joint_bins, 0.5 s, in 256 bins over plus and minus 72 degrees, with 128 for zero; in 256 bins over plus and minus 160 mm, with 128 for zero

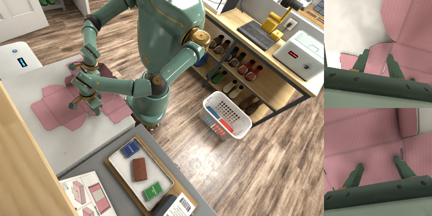R joints 65 16 -66 89 87 -117 100, 524 -55 16, 20 0 -98, 3 -100 0, 76. L joints 85 14 -83 59 109 -110 82, 597 124 42, 0 8 -100, 3 -100 -8, 46. Torso joints 310. Base. Camera 716 534 785, -48 -24 -85, -72 66 22

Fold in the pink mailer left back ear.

128 128 128 127 128 128 127 176 125 134 139 133 132 139 119 102 128 128 128 128
